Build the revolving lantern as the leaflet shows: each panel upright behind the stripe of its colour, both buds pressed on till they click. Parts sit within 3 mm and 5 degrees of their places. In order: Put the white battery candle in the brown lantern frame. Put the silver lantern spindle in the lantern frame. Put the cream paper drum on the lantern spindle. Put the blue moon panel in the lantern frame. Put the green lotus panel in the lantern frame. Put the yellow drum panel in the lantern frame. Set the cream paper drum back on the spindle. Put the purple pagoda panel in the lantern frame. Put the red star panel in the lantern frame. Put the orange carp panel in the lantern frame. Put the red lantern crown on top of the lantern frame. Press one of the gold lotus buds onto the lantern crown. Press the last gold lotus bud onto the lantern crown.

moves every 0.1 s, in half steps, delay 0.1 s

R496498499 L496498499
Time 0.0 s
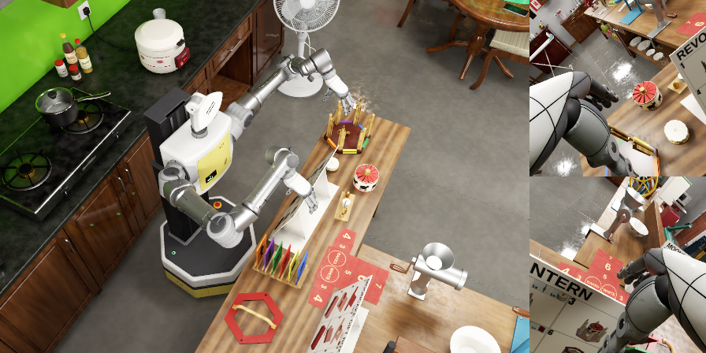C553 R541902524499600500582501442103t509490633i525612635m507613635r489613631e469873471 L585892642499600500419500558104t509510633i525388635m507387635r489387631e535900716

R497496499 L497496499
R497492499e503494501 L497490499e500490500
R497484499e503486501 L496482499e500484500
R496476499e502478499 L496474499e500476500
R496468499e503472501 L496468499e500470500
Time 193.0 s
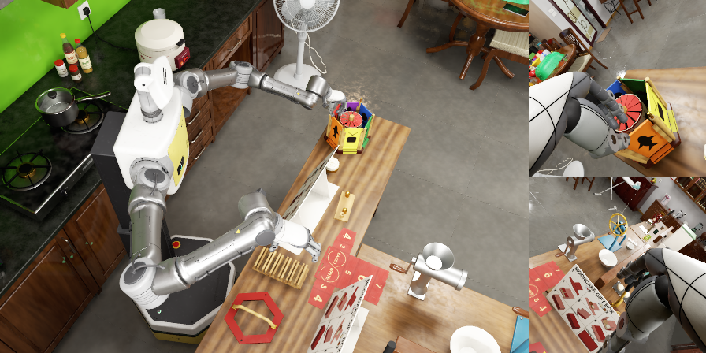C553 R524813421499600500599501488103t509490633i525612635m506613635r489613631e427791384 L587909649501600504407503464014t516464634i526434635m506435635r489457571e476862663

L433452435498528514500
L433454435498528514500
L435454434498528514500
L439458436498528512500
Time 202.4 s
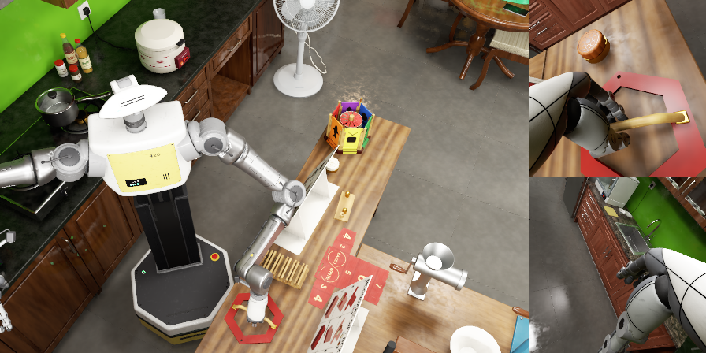C553 R332813379499600501524501403103t509490633i525612635m506613635r489613631e264791456 L495963431504595529513470595010t516463634i526437636m507438636r489457571e528885520

Lt501496500i500506500m500505500
Lt501496501i500505500
Lt500499499i500501499m500501499
Lt500495498i499502498m499503498r500500499
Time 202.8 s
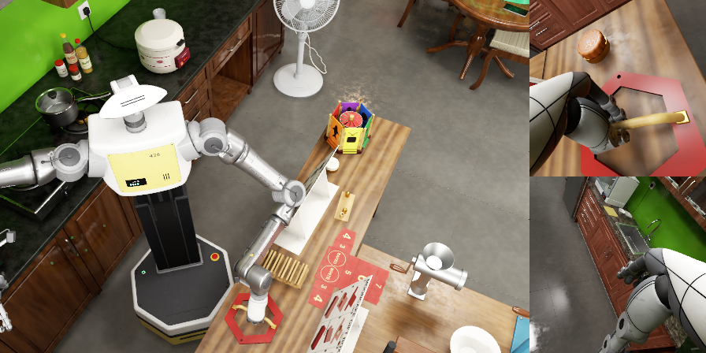C553 R332813379499600501524501403103t509490633i525612635m506613635r489613631e264791456 L495963431504595530513470595000t517460635i526443636m507444636r489457571e528885520

Lt501491496i499504498m499505497r500500497
L502486501t500492497
L502464501t500494498i499504499r500500497
L503438499500506500500t500495498m500502499r500500497
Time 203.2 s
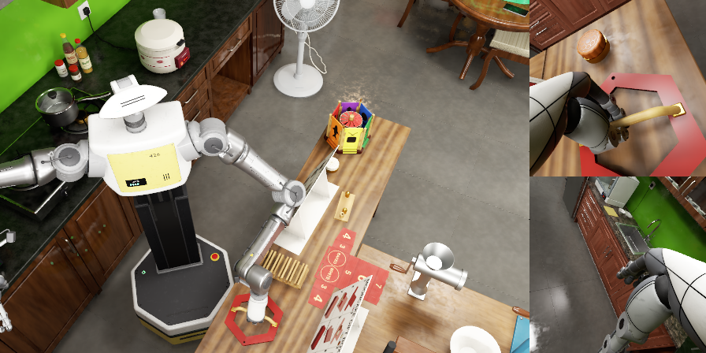C553 R332814379499600501524501403103t509490633i525612635m506613635r489613631e264791456 L495963431504595530513470595000t518456633i526444635m506446634r489457569e528885520

L505414498500518500500t499495498r500500497e541448484
L509400496500528500500t499495498i499504498r500500497e549432477
L510400494500534500500t499495498r500499497
L509406496502538501500t499495499r500499497
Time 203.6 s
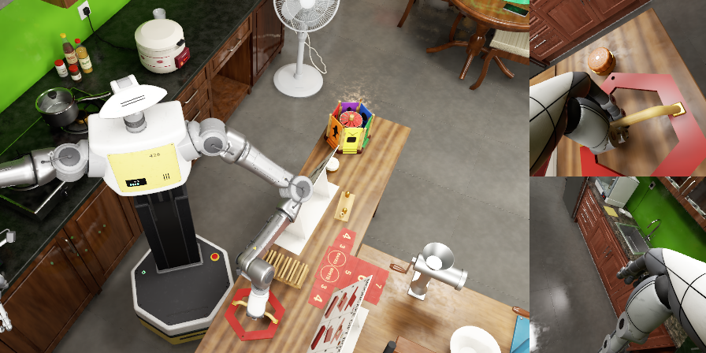C553 R332813379499600501524501403103t509490633i525612635m506613635r489613631e264791456 L497947431507596528523471593000t518456633i525444635m506446634r489457565e536875519

L510410499502538501500t499495499r500499497
L510412499502538501500t499495498r500499498
L509412496502540501500t499495498
L509412496502540501500t498495498m500503499r500498499
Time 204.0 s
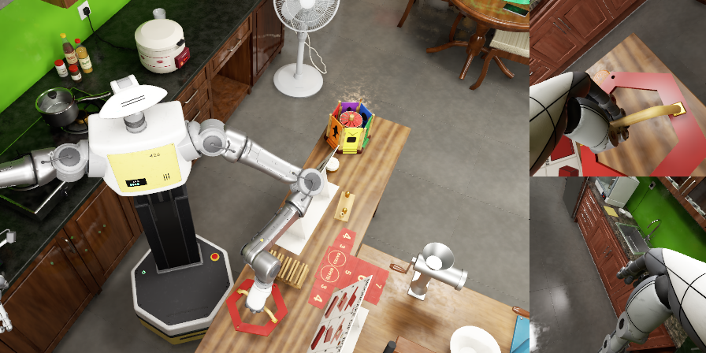C553 R332814379499600501524501403103t509490633i525612635m506613635r489613631e264791456 L499929429515596525547471583000t518456633i526445634m506446634r489455561e544861515

L508412498502538501500t498495499
L510412499502538501500t498495499
L512412500502538501500t498495498i499503499
L514412499502538501500t498494498
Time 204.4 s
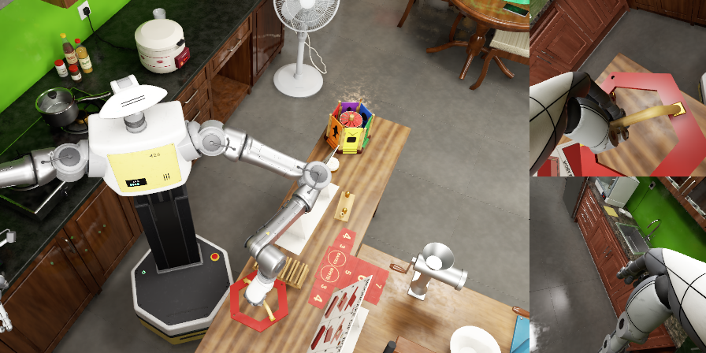C553 R332814379499600501524501403103t509490633i525612635m506613635r489613631e264791456 L501911428521596520568470567000t518456633i525445634m507447634r489453560e549848511

L514410496502540501500t498494498i499504499
L513412498502540501500t498495498
L511414497502538501500t498495499
L510432499502528501500t498494498
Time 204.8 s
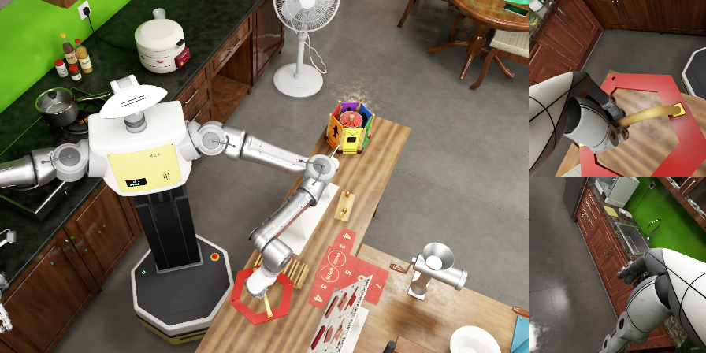C553 R332813379499600501524501403103t509490633i525612635m506613635r489613631e264791456 L503893427526595514584470546000t518456633i526444635m507447634r489453560e551836508

L504462500502514501500t498494498
Lt498494498m500503499
L502498501500500500500t498494498
Lt498494498
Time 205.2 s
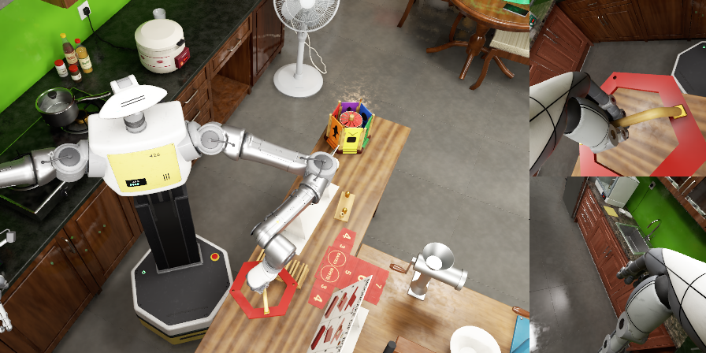C553 R332813379499600501524501403103t509490633i525612635m506613635r489613631e264791456 L505885426528595511589470534000t518456633i526445635m507447634r489453560e551831506

Lt498494498 B500502502
Lt497494498 B499507508
Lt497494498 B497515518
L506498506t497494498 B494523528
